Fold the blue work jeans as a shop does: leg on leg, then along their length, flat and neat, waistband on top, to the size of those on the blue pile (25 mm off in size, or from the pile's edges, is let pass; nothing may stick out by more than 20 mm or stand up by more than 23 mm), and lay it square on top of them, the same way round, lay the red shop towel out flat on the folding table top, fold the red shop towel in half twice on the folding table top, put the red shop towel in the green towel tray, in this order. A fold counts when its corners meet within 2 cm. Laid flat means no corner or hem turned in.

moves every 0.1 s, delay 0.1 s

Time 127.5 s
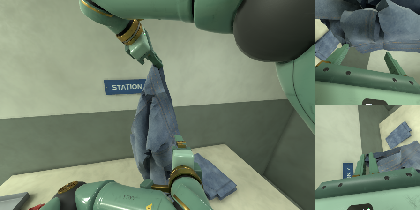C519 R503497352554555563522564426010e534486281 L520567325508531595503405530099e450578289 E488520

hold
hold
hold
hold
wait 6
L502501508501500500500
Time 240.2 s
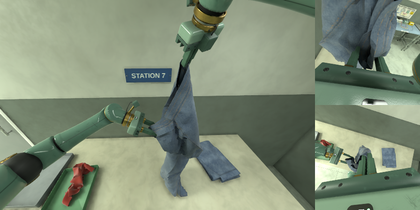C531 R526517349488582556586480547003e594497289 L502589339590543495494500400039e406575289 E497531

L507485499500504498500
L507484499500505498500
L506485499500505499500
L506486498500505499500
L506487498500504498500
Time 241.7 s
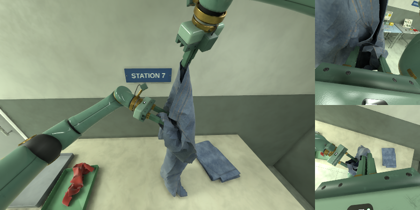C531 R526517349488582556586480547003e594497289 L511570335589536473470501404044e417567297 E497531

hold
hold
hold
hold
hold
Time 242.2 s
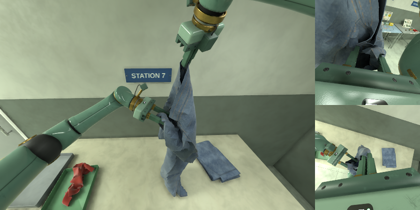C531 R526517349488582556586480547003e594497289 L511570335589536473471501404044e417567297 E497531

hold
hold
hold
hold
hold
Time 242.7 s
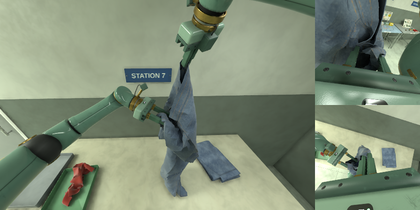C531 R526517349488582556586480547003e594497289 L511570335589536473471501404044e417567297 E497531

hold
hold
hold
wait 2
L490505501500500500509
L480511504500500500516
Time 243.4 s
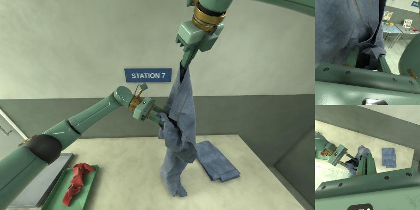C531 R526517349488582556586480547003e594497289 L510571335589536473470501404051e416567297 E497531

L476511506
L477507507
L477501507
L476497507
L476494508
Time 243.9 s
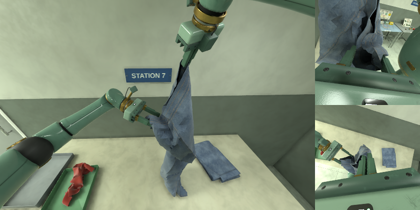C531 R526517349488582556586480547003e594497289 L497574339589535473471501404060e411567295 E497531

L477492508500500500497
L480490504500500501507
L482488501500498501490
L486484496500497501494
L489480493501496501497
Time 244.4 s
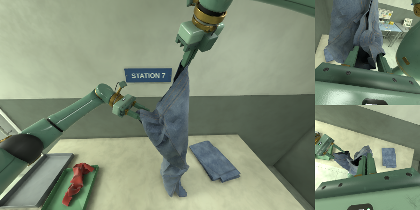C531 R526517349488582556586480547003e594497289 L487568341590537475473501404051e405563293 E497531

L492477489501496502500
L494476486500496502500
L497484490500497501500
L499494496
hold
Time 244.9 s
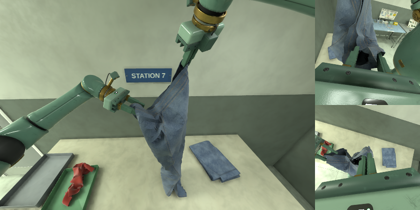C531 R526517349488582556586480547003e594497289 L485559337590539481479501402045e399560290 E497531

hold
hold
hold
hold
hold
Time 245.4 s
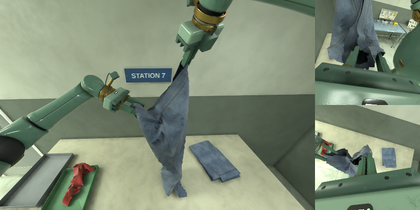C531 R526517349488582556586480547003e594497289 L485560337590539481479501402045e399560290 E497531

hold
hold
hold
hold
hold
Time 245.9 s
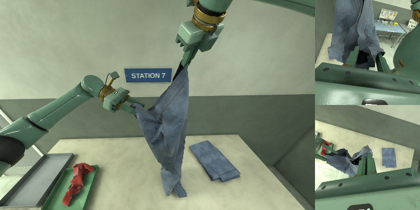C531 R526517349488582556586480547003e594497289 L485560337590539481479501402045e399560290 E497531

hold
hold
hold
hold
hold
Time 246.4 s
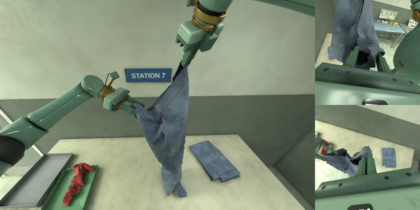C531 R526517349488582556586480547003e594497289 L485560337590539481479501402045e399560290 E497531

hold
hold
hold
hold
hold
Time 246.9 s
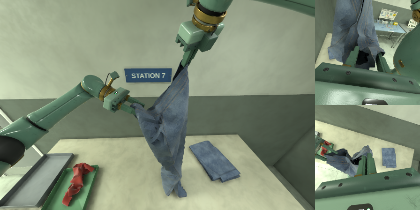C531 R526517349488582556586480547003e594497289 L485560337590539481479501402045e399560290 E497531

hold
hold
hold
hold
hold
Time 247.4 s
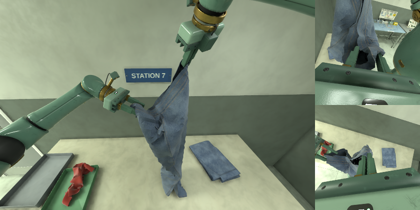C531 R526517349488582556586480547003e594497289 L485560337590539481479501402045e399560290 E497531

hold
hold
hold
hold
hold
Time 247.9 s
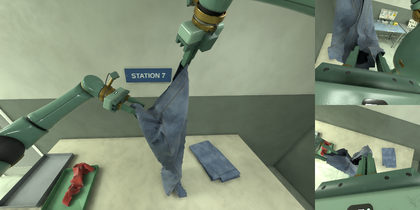C531 R526517349488582556586480547003e594497289 L485560337590539481479501402045e399560290 E497531

hold
hold
hold
hold
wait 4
L506511498501499505505
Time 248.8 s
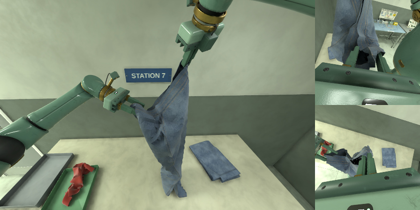C531 R526517349488582556586480547003e594497289 L485560337590539481479501402045e399560290 E497531

L513523497502499511510
L514526496503499513500
L512524496503498514505
L508523496503498514500
L504522496503498514500
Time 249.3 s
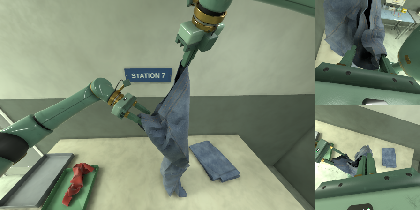C531 R526517349488582556586480547003e594497289 L491572335579559485481500402060e401558292 E497531

L500521496503498514500
L497520496503498515504
L495519496502498515500
L493519495502498516500
L492517495503498516500
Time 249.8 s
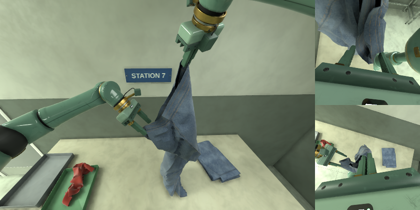C531 R526517349488582556586480547003e594497289 L489583334561579490485500401064e402553294 E497531

L492513496503498515500
L491507498502498512500
L491501498501499508506
L488495498501500504500
L485491498500500502496
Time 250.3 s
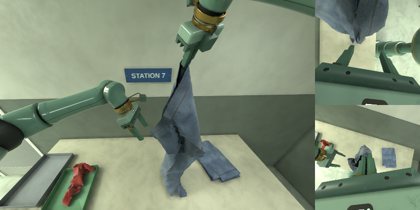C531 R526517349488582556586480547003e594497289 L484586333546589494487500401070e402548294 E497531

L481487498
L478482497
L476476497500500500507
L477473497
L485482498
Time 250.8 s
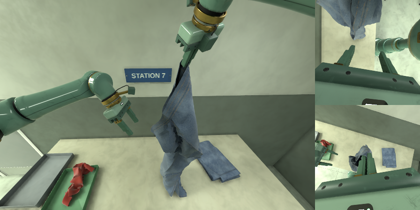C531 R526517349488582556586480547003e594497289 L473576332545589495487500401067e395542289 E497531

hold
hold
hold
hold
hold
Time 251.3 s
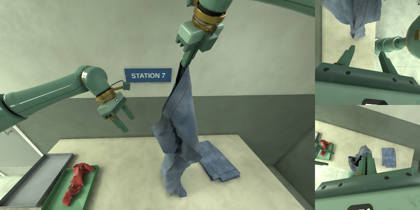C531 R526517349488582556586480547003e594497289 L471575332545589494487500401067e395541289 E497531

hold
hold
L500499499
hold
hold
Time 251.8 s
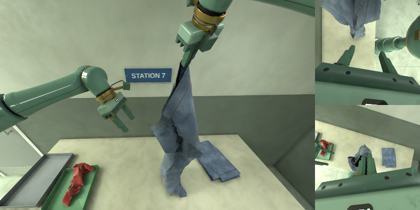C531 R526517349488582556586480547003e594497289 L471574332545589494487500401067e395541289 E497531

hold
hold
hold
hold
hold
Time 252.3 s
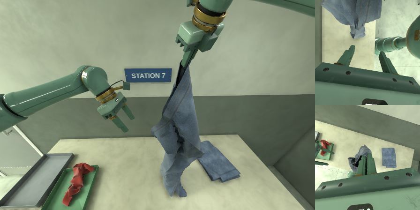C531 R526517349488582556586480547003e594497289 L471574332545589494487500401067e395541289 E497531

hold
hold
hold
hold
hold
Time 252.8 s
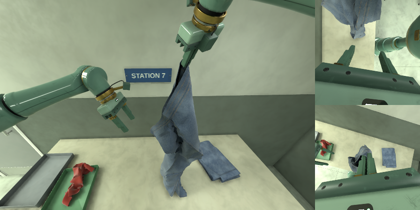C531 R526517349488582556586480547003e594497289 L471574332545589494487500401067e395541289 E497531

hold
hold
hold
hold
hold
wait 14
